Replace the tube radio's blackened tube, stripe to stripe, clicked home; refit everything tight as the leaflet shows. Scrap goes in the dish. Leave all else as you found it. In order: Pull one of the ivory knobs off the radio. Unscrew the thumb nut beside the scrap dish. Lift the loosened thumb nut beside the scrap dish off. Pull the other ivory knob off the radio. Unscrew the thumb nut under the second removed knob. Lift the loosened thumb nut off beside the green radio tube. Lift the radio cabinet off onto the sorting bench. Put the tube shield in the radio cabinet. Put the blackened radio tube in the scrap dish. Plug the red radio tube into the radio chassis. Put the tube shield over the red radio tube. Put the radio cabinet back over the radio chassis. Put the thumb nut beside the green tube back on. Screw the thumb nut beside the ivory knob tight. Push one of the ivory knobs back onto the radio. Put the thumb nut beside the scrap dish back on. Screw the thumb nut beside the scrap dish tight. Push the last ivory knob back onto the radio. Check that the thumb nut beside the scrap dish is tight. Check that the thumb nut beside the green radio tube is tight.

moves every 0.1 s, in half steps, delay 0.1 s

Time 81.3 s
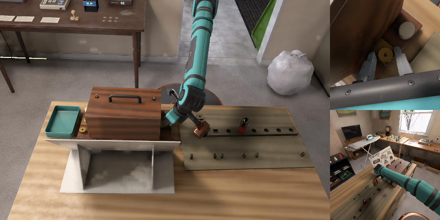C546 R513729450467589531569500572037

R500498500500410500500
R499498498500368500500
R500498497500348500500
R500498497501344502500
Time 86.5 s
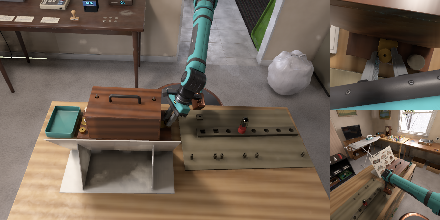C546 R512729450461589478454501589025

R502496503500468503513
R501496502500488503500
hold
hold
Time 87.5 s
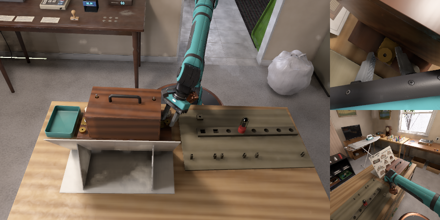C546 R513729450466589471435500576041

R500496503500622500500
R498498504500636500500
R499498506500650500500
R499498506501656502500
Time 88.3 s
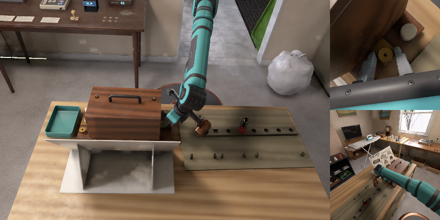C546 R513729450467590530567500574037

R500498503501464502500
R498498501500408500500
R499498498500368500500
R500498497500348500492
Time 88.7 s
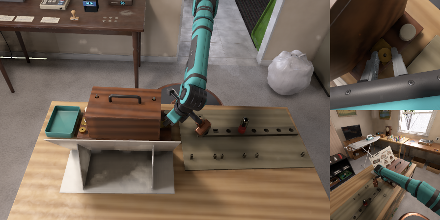C546 R512729450459589518542501591026

R500498497501346502500
R502498499501352502500
R502498499501362502500
R502498499501372502500
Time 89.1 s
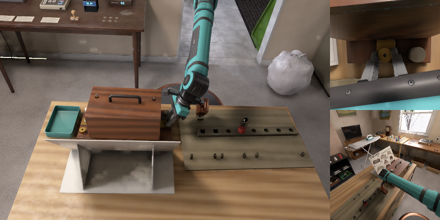C546 R512729450458589483466501594025

R502498499501400502500
R501498502501438502514
R501498502501492502512
R500498503501544502500
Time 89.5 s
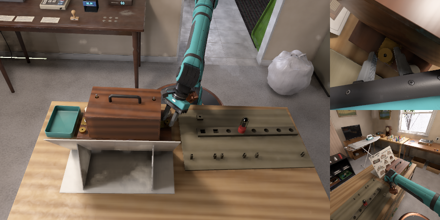C546 R513729449468589468431501572038

R498496504501584502500
R498496504501610502500
R498498504501628502500
R498496504501642502500
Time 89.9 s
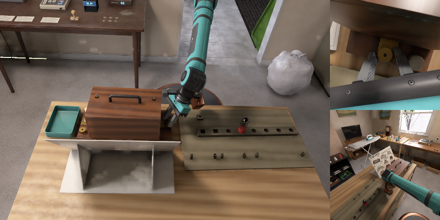C546 R513729450457590487472500596037

R499498506500654503500
R502498506500654503500
R502498506501648502500
R502498506501614502500
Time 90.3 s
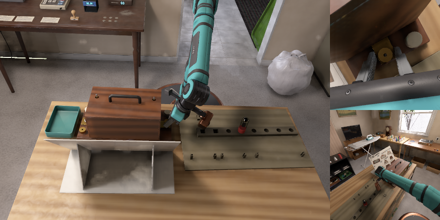C546 R513729450461589521548500588037

R501496504501570502482
R501498504501502502500
R501496502500440500500
R499496498500388500500
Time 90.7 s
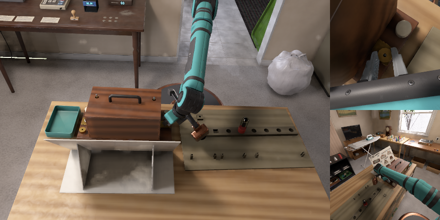C546 R513729450465589529564500577026

R499496498500358500500
R500496497500346500492
R500496497501346502500
R502496499501354502500
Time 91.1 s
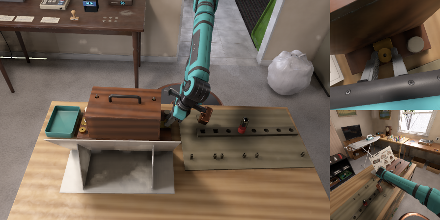C546 R512729450455589497495501600025

R502496499501366502500
R503496500501382502500
R501496502501416502500
R501496502500456503515
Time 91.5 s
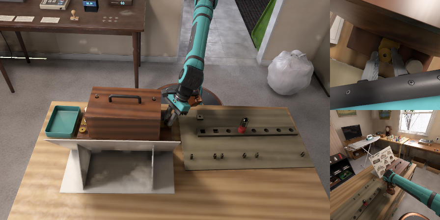C546 R513729450465590472440501580025

R500498503501512502512
R500498503501558502500
R498498504501596502500
R498498504501618502500
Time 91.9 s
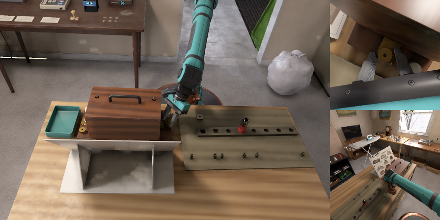C546 R513729450462590477448501586037

R498496504501634502500
R499496506501648502500
R501496504500656503500
R502498506500652503500
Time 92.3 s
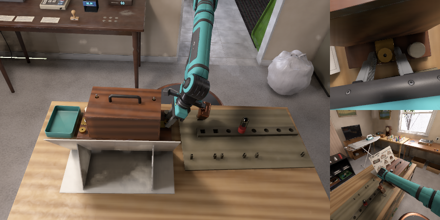C546 R512729450456590508518500598037

R502498506501636502500
R501496504501596502500
R502496503501546502482
R501496502501478502500
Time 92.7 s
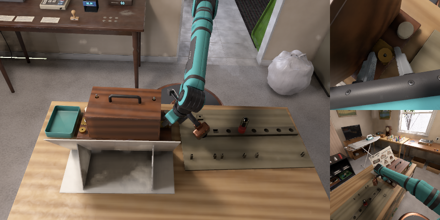C546 R512729450468589531570500572034

R501498502500420500500
R499498498500374500500
R499498498500350500500
R500498497500344500492
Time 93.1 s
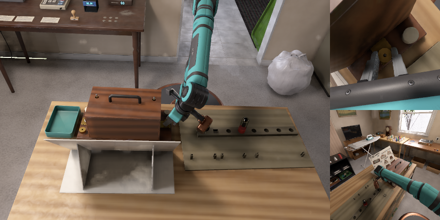C546 R512729450457589512528501596026

R502498499503348500500
R502498499503358500500
R503498500501370502500
R503498500501398502500
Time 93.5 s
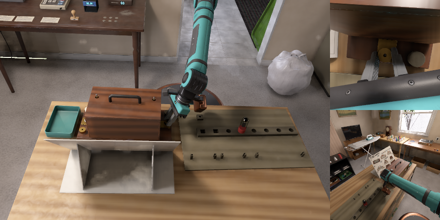C546 R512729450459589482461501592025

R501498502500436503514
R501498502501468502513
hold
R500496503501496502500
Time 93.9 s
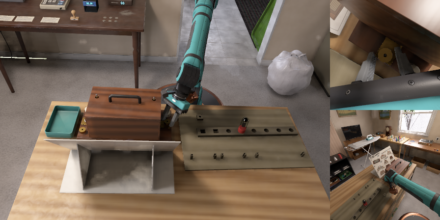C546 R513729449468589469431501572039

R500496503
hold
hold
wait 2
R500498503500534500500
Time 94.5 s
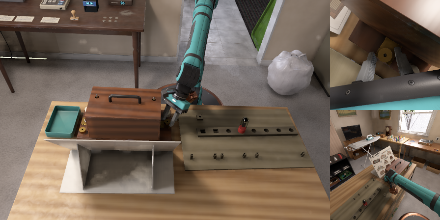C546 R513729449468589469430500572038

R500498503500568500503
R500498503500602500500
R500498503500622500496
R498496504500636500500
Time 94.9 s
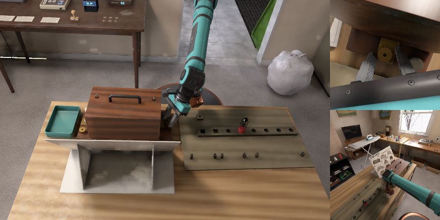C546 R513729450460590481458500591041

R499496506500650503500
R501496504500656503500
R501498504501652502500
R501498504501630502500
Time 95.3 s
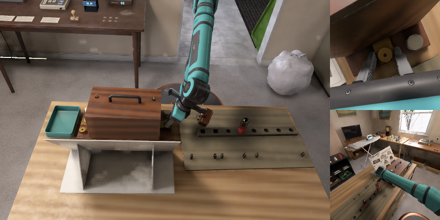C546 R513729450458590514532501595038

R501498504501588502500
R502496503501532502482
R501496502501464502500
R501498502500408500500
